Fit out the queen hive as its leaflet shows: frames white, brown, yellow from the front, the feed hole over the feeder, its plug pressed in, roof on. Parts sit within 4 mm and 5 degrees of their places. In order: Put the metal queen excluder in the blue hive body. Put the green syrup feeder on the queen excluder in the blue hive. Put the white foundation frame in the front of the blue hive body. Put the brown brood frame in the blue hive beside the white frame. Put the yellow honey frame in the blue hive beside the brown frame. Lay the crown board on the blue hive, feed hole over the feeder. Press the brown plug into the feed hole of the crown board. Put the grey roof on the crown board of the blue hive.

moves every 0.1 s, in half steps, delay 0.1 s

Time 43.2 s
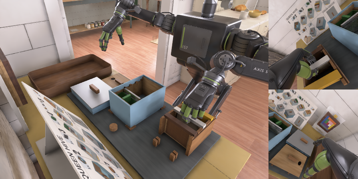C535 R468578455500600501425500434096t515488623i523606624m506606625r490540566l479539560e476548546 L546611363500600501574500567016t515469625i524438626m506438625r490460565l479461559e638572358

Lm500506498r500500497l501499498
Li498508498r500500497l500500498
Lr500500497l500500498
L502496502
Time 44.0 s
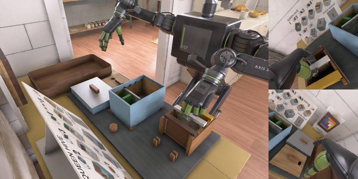C535 R468578455500600501425500434096t515488623i523606624m506606625r490540566l479539560e476548546 L546607363499600501574500567015t515469624i524439626m507438625r490459558l479460553e638571358

L499402504e479460497
L493398509498500498500e465458494
L476416533496500497500r499498499l500499499
L458438562495500495500
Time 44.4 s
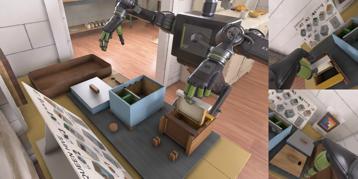C535 R468578455500600501425500434096t515488623i523606624m506606625r490540566l479539560e476547546 L545588363500600501574500567015t515469624i524439626m507438625r490458556l478459552e633563357

L444466580495500495500
L438486585495500495500e392466508
L437496587493500495500e396452520
L437496587494500497500e401440531
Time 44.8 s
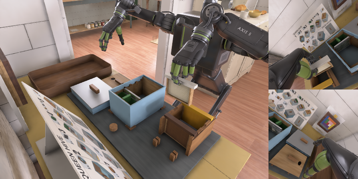C535 R468578455500600501425500434096t515488623i523606624m506606625r490540566l479539560e476547546 L534579379504600497574499567015t515469624i524439626m507438625r489457556l478458551e611555357

L437494587496500497500e404436541
L438494585496500497500e410432552
L440498582495500495500e411444560
L444498578496500497500e422448565
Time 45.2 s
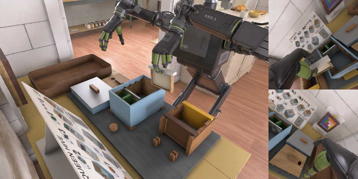C535 R468578455500600501425500434096t515488623i523606624m506606625r490540566l479539560e476547546 L519579397507599492574500567015t515469624i524439626m507438625r489457556l478458551e590541366

L454496565496500499500e439458558
L470494546498500498500e457478542
L485496526
hold
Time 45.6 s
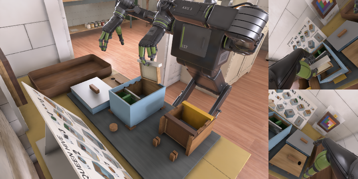C535 R468578456500600500425500434096t515488623i523606624m506606625r490540566l479539560e476547546 L509578412511599489574499568015t515469624i524439626m507438625r489457556l478458551e576533378

hold
hold
hold
hold
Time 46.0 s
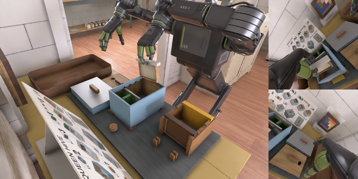C535 R468578455500600501425500434096t515488623i523606624m506606625r490540566l479539560e476547546 L508578412510599490574499568015t515469624i524439626m507438625r489457556l478458551e575532379

L504516499499500506500
L506536497497500510500
L505544495499500508500
L504540497
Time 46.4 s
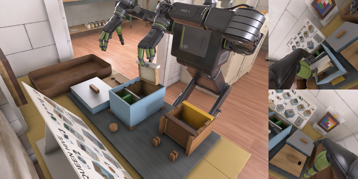C535 R468578455500600500425500434096t515488623i523606624m506606625r490540566l479539560e476547546 L508582412507599489574503567015t515469624i524439626m507438625r489457556l478458551e575534377

L500528502
L499516506502500502500
L506522499509500507500
L515536488514500512500
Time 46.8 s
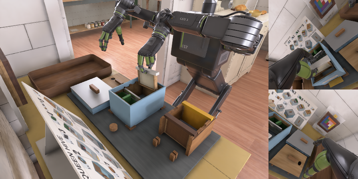C535 R468578455500600501425500434096t515488623i523606624m506606625r490540566l479539560e476547546 L508589413505599489574504567015t515469624i524439626m507438625r489457556l478458551e574538376

L518542482517500510500
L514542482521500505500e532536468
L507540489518498498500
L504536497511500492500
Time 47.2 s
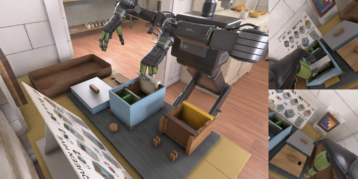C535 R468578455500600501425500434096t515488623i523606624m506606625r490540566l479539560e476547546 L510598410499600502574500568015t515469624i524439626m507438625r489457556l478458551e581546369

L502530500505500493500
L502522500
L502516500
L504510499
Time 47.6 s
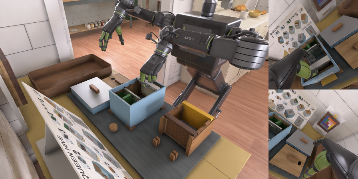C535 R468578455500600500425500434096t515488623i523606624m506606625r490540566l479539560e476547546 L510605410503600507573493568015t515469624i524439626m507438625r489457556l478458551e581551368

L504504499
hold
hold
Lt500494499i500504499m500503499
Lt501500500i500501500m500501500
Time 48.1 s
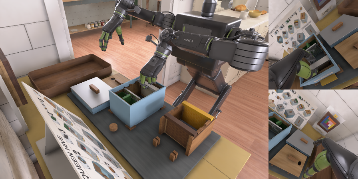C535 R468578455500600501425500434096t515488623i523606624m506606625r490540566l479539560e476547546 L510607410503600507573493568015t515469624i524439626m507438625r489457556l478458551e581551367

Lt500502500i500498500m500498500
Lt500504500i499496500m500496500
hold
hold
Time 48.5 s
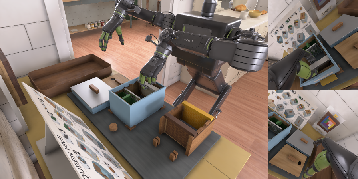C535 R468578455500600501425500434096t515488623i523606624m506606625r490540566l479539560e476547546 L510607410503600507573493568019t515469624i523435626m507435626r489457556l478458551e581551367

Lt500505501
Lt500506501
Lt500507501
Lt500508501
Lt500508501
Lt500509501
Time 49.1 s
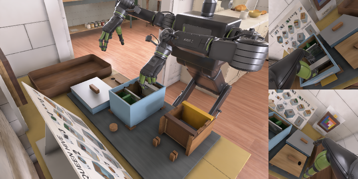C535 R468578455500600501425500434096t515488623i523606624m506606625r490540566l479539560e476547546 L510607409503600507573493568021t515470624i523434627m507434626r489457556l478458551e581551367

hold
L506488499t500509501
L508470497t499510501
L516458480t499509501
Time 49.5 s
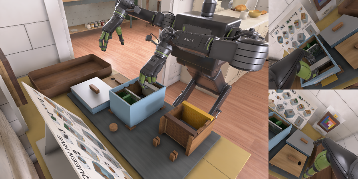C535 R468578455500600501425500434096t515488623i523606624m506606625r490540566l479539560e476547546 L510605409503600507573493568024t515473624i523434627m507434626r489457556l478458551e581551367

L526456452498502502500
L535466429498502502500t500496500i500498499r500501502l500500502e569486473
L539482416496502501500t501493500i501499499r500502506l501502505
L541494412496502501500t501493500r500501504l501503505
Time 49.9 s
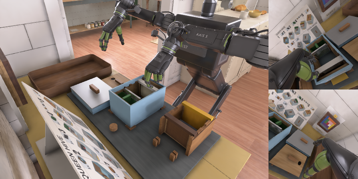C535 R468578455500600500425500434096t515488623i523606624m506606625r490540566l479539560e476547546 L516598398502600506574495567029t514478625i523433626m507434626r490458557l478458552e591548363

L541498412498502502500i500501500r501503504l501502504
L541498412498502502500r501502504l500500503
L541500412496502503500l500500502
L543500412r500500502l500500502e578514492
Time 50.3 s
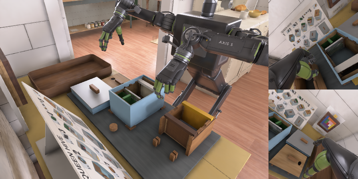C535 R468578455500600500425500434096t515488623i523606624m506606625r490540566l479539560e476547546 L524598378501600504575496566024t515473625i523434626m507434626r491461563l478460558e609551358

L545500413496502501500r499499502e576512496
L542506418496502501500l501500501e566514499
L537514425496502503500
L527522444r500500501
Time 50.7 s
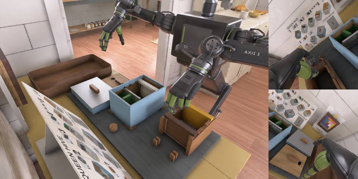C535 R468578455500600500425500434096t515488623i523606624m506606625r490540566l479539560e476547546 L533599360500600502576499565024t515473625i523434626m507434626r490460566l479461559e625555356

L516528470498500500500
L505522489
L502510500
L500500502
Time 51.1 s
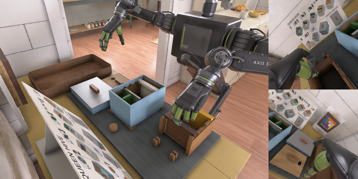C535 R468578455500600501425500434096t515488623i523606624m506606625r490540566l479539560e476547546 L536604353500600501576499565024t515473625i523434626m507434626r490460566l479461559e631558357

hold
hold
L500510502500498500500t500503500i500497500m500497500
L500522502500494500500
L502526502
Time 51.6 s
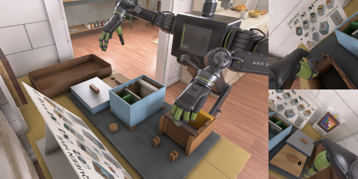C535 R468578455500600501425500434096t515488623i523606624m506606625r490540566l479539560e476547546 L536605353500600501576500565025t515473625i523433626m507433626r490460566l479461559e631559357

L502522502
L502516502i500499500
L502508502
L502502502
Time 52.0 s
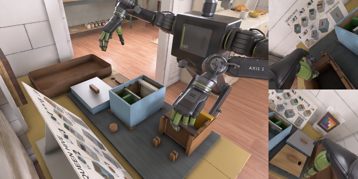C535 R468578455500600501425500434096t515488623i523606624m506606625r490540566l479539560e476547546 L536610353500600501574500567030t515475625i523431626m507431626r490460566l479461559e631561356

hold
hold
Lt500494500i500506500m499506500
hold
Lt500494500i500506500m500506500
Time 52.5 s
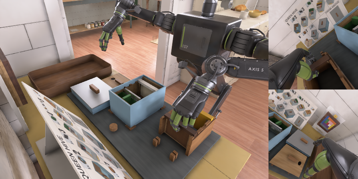C535 R468578455500600501425500434096t515488623i523606624m506606625r490540566l479539560e476547546 L536611353500600501574500567027t515474625i523432626m507432626r490460566l479461559e631561356

Lt500494500i500506500m500506500
Lt500499500i500506500m500501500
Lt500496498i500502499m500502498
Lt501491497i499503498m500504497r500499498l500500498
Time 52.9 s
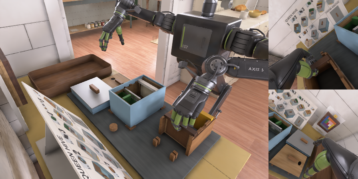C535 R468578455500600501425500434096t515488623i523606624m506606625r490540566l479539560e476547546 L536611353500600501574500567017t515470625i524438626m506437626r490460566l479461559e631561356

Lt501486496i499505498m500506498r500500497
Lt501487496i499506498m500506498r500500497l501500497
Lt501488497r500500497
Lr500500497l501499498
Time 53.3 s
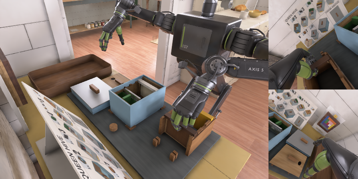C535 R468578455500600501425500434096t515488623i523606624m506606625r490540566l479539560e476547546 L536611353500600501574500567016t515468624i524438626m507438625r490460563l479461557e631561356

Lr500500497l500500498
hold
L502494502r500499497l500500498
L502480502
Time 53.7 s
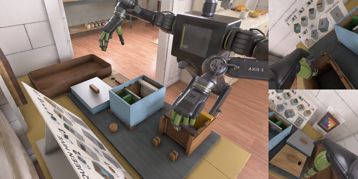C535 R468578455500600501425500434096t515488623i523606624m506606625r490540566l479539560e476547546 L536611353500600501574500567016t515468624i524438625m507438625r490460560l479460555e631561356

L500460500r500499497l500499498
L500434500e498472502
L500412502e497460504
L501400504r500499499l500499499
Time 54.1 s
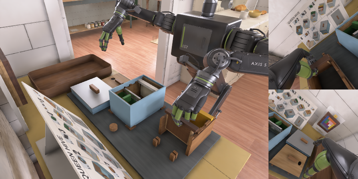C535 R468578455500600501425500434096t515488623i523606624m506606625r490540566l479539560e476547546 L536603353500600501574500567016t515468625i524438625m507438625r490459557l478459552e631558357

L496396513498500498500
L479416539496500497500
L460442568496500497500r499499499
L449468585495500495500
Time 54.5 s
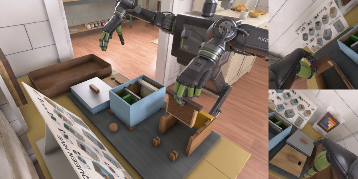C535 R468578455500600501425500434096t515488623i523606624m506606625r490540566l479539560e476547546 L534583357501600499574500567016t515468625i524438625m507438625r490458556l478458551e626549358

L441484592495500495500e407458516
L442494594493500495500e406460522
L444496594493500495500e403468529
L445498592496500497500e400472539
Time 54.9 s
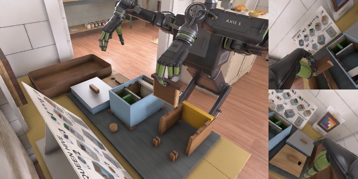C535 R468578455500600501425500434096t515488623i523606624m506606625r490540566l479539560e476547546 L521579376505600495574500567016t515468625i524438625m507438625r490457556l478458551e607540361

L445496590496500497500e405474545
L447498588496500497500e408478552
L450498583496500497500e416482555
L460498568496500497500e432488549
